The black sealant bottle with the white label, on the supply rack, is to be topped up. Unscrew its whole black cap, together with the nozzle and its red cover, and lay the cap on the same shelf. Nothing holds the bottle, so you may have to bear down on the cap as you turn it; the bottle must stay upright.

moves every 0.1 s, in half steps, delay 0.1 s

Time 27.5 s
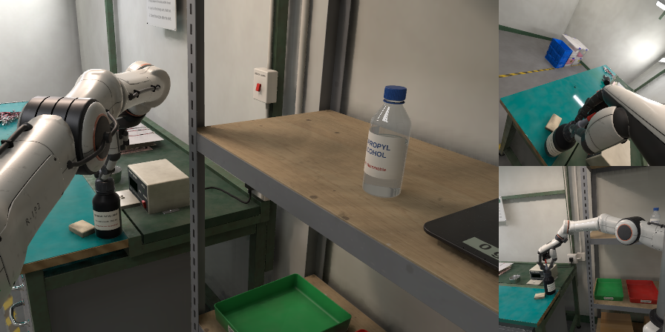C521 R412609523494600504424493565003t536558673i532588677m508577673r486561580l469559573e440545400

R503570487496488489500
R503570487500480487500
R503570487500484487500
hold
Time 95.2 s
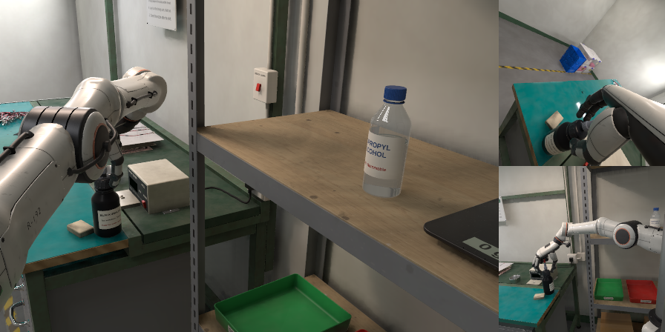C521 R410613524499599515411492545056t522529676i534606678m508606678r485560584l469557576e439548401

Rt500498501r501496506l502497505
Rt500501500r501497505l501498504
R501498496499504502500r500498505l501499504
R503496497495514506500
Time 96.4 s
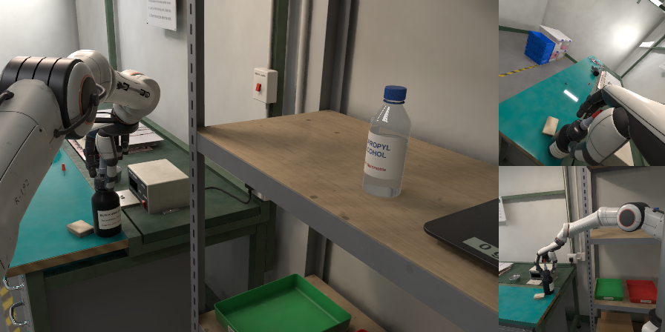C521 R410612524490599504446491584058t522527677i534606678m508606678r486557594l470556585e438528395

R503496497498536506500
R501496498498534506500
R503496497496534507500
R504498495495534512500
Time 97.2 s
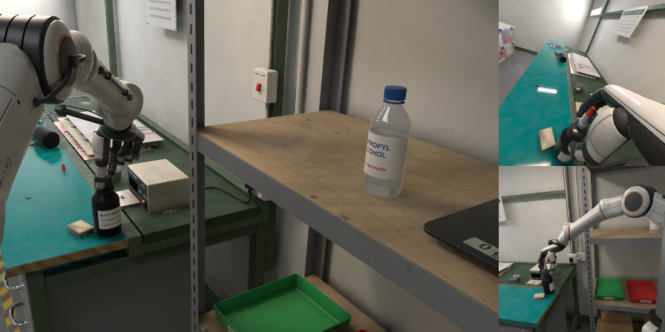C521 R411612524475596507498492600058t522527677i534606678m508606678r486557594l470556585e435517389

R504498495499528520500
R507498495502528523500
R506500492502526523500
R506502492503524521500
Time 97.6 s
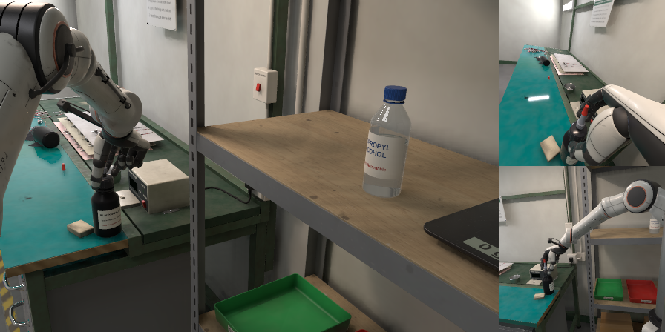C521 R410611524459590516523493597058t522527677i534606678m508606678r486557594l470556585e435513387

R505500494503520518500
R504502495502510510500
hold
R503498497500500500500
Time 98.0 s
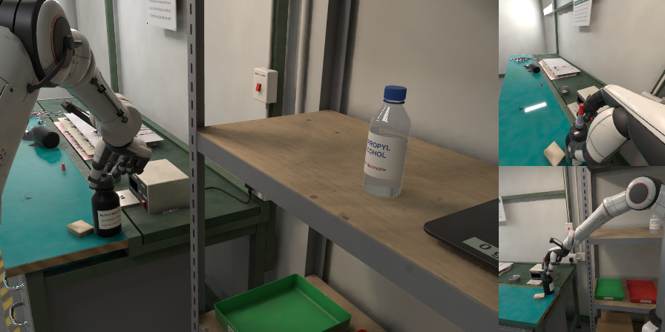C521 R410612524455587520530494595058t522527677i534606678m508606678r486557594l470556585e435512386

hold
hold
R500498497t500503500i500497500m501498500
R498498499i500498500m501499500
Rt500512498i499494499m500495499r500501497l501500497
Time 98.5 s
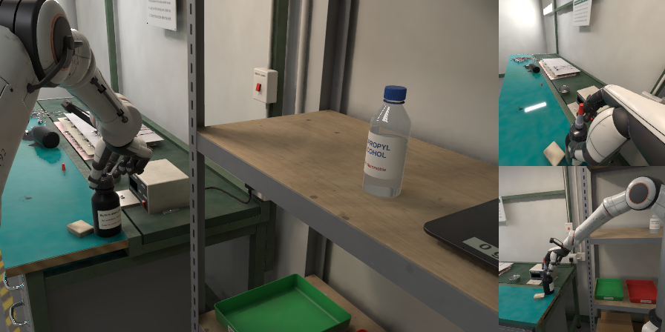C521 R410612524455587520530494595055t522528677i534604678m509605678r486557594l470556585e435512386

Rt500504500i500495500m500496500r499500500l501500500
Rt500506500i500491500m500491500r500500501
Rt500508501i501489501m500489501
Ri500495500m500490500
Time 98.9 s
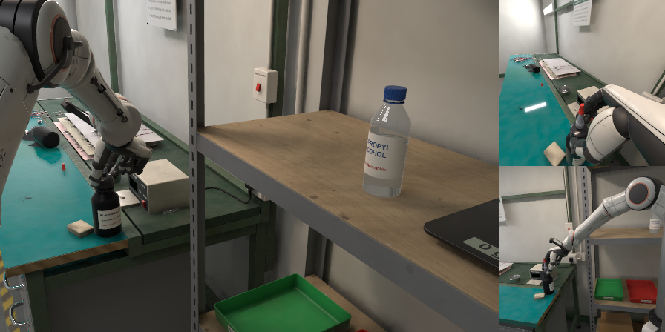C521 R410611524455587520530494595038t522537677i534595679m509597678r486557594l470556585e435512386

Rt500505499i499498499m500499499r500500499l500500499
Rt501516495i498494497m499495496r500500496l500500496
R501502496t502524492i498489496m499490495
R499510494r500500496l501501496
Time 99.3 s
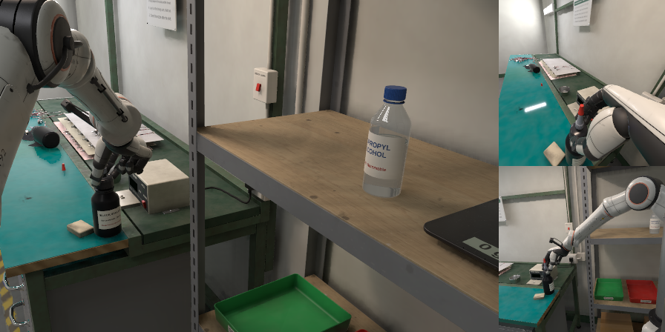C521 R410612524455587520530494595036t522539676i533595678m509597678r486557591l470556582e435512386

R501520493t502525493i498485497m500485496r500500496l501501496
R499528492r500500496
R498536490r499501496l500501497
R498538490m499487496r499501496l500501497
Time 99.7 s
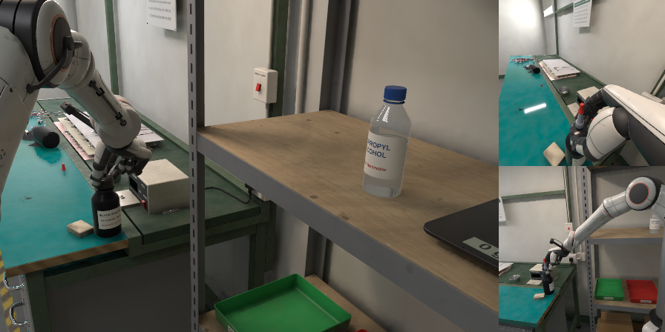C521 R410612524455586522530492595034t523539676i534594678m509596678r486557586l470557577e435512386

hold
Rr500501496l500501497
hold
hold
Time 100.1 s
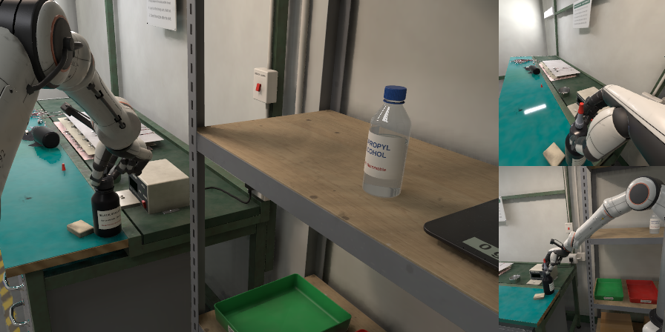C521 R410612524454586522530492595034t524539676i534594678m509596677r486558581l469559574e435512387

R498536490494490498500r500502499l500501499
R499538492494480495500
R501538493494474492500
R499536492494472492500r499502499
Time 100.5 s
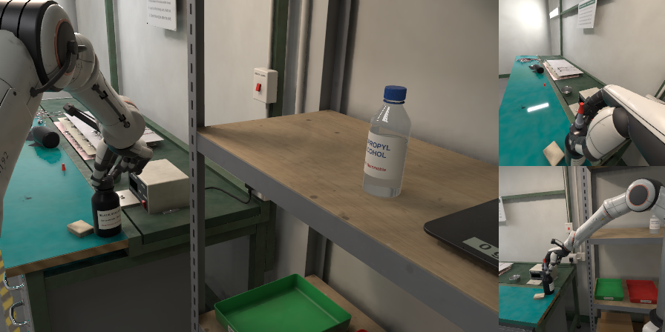C521 R411612524455588516519491598034t527539676i534595678m509594677r486560580l469560572e437515388

R499536492495470491500
R499536492495468491500
R499536492495466491500
R499536492495466491500
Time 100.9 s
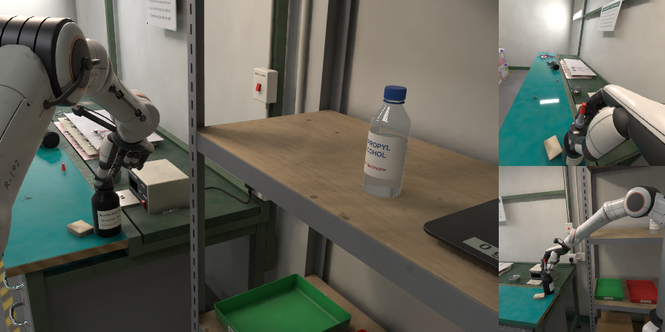C521 R411612525458590507498491600034t527539676i534595678m509595677r486561579l469560572e440521392

R499538492495468491500
R499538492498470490500
R500536490498472490500
R500536490496478492500
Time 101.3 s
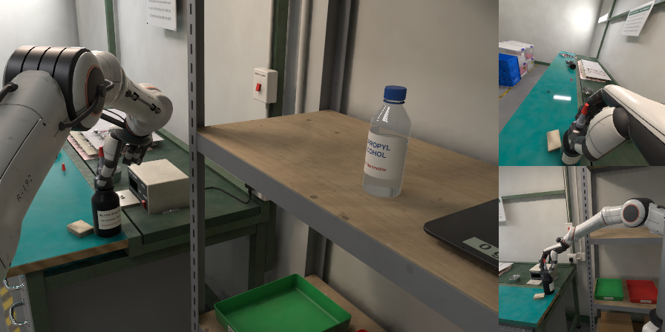C521 R411612525463593499475491596034t528540676i534596679m508595677r486561579l469560572e442530396

R500538490497486495500
hold
hold
R499526492
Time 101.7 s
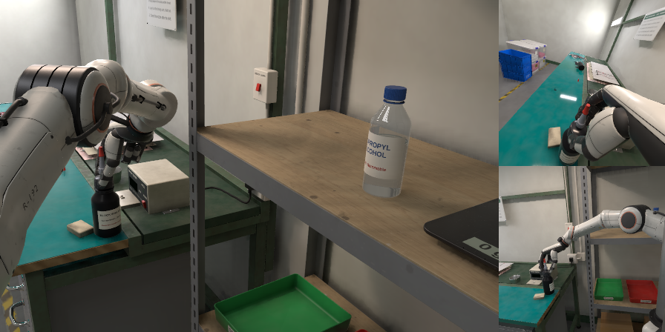C521 R411612525465593496468491594034t528540676i534596679m508595677r486561579l469560572e442533397

R498516493497498497500
R495508493498498499500
R495500493
R497494495
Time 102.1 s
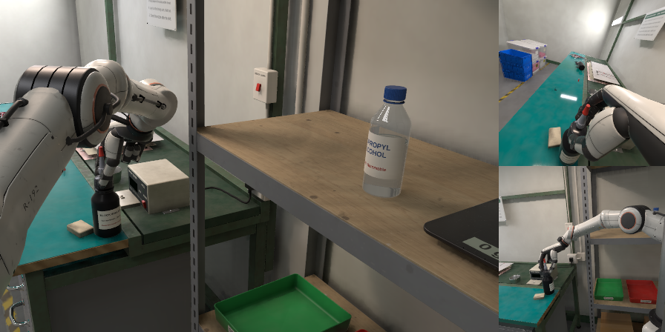C521 R411612525465593496467492594034t526540676i534595679m508595678r486561579l469560572e442533397

R499490494501500498500
R501488496t501526492
R501486496
R501488498
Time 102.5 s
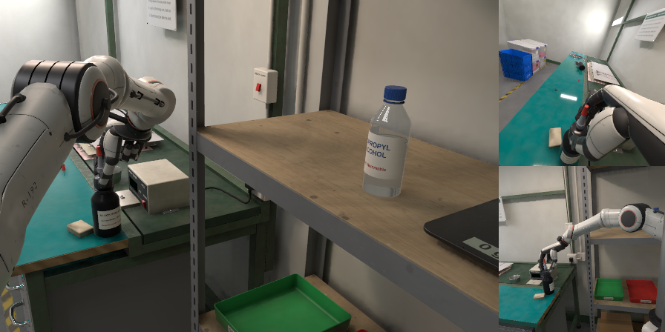C521 R410611524465594496467492594034t524539676i534595679m508595678r486561579l469560572e442531396

hold
hold
Rt503526492m500487495
hold
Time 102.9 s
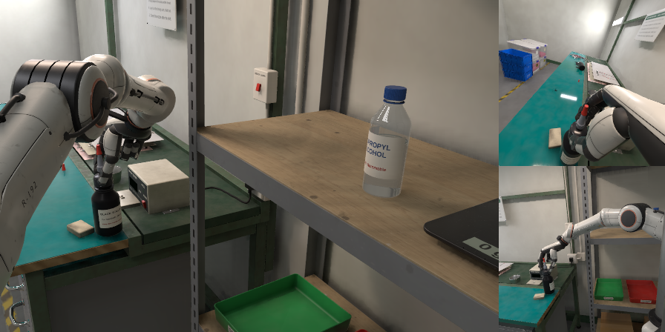C521 R410610524466594496467492594034t524539676i534595679m508595678r486561579l469560572e442531396

hold
hold
hold
hold
R502498494
